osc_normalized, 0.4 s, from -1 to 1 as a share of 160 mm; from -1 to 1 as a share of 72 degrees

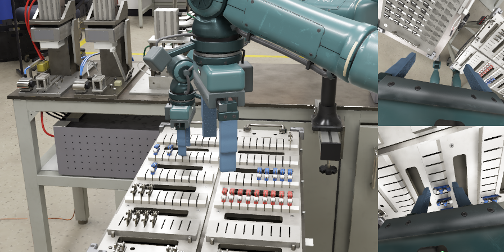R 485 -470 838, -1 0 -100, 32 95 0, 50. L 531 174 1118, 0 0 -100, 0 -100 0, 110. Base. Camera 681 889 1432, -14 -92 -37, -99 16 -2

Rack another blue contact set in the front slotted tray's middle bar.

[0.012, -0.006, -0.027, 0.000, -0.004, 0.003, 0.09, 0.000, 0.000, 0.000, 0.000, 0.000, 0.000, -1.00, 0.000, 0.000, 0.000]
